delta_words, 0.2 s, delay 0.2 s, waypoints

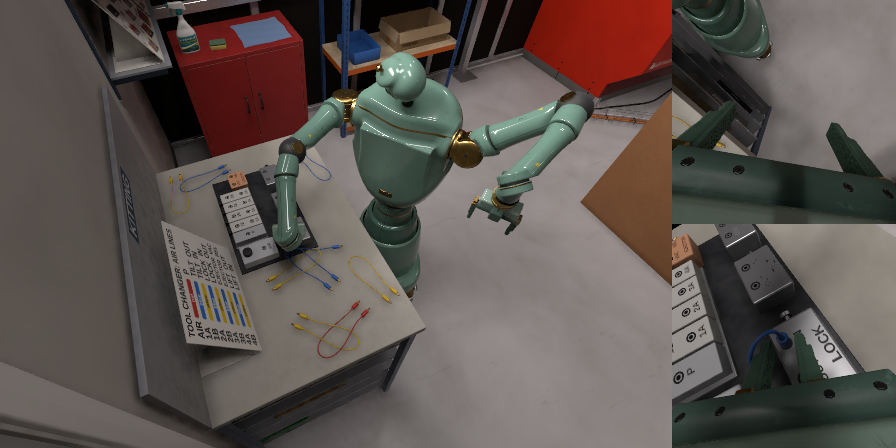R -173 1102 814, -11 69 72, 99 3 11, 26. L 476 902 681, 5 99 13, 86 3 -51, 110. Base. Camera 2020, 0 80 60, 100 0 0

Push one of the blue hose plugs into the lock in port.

R up 20 near 10 tipaway 0 open 1 L tipaway 0 B500500500
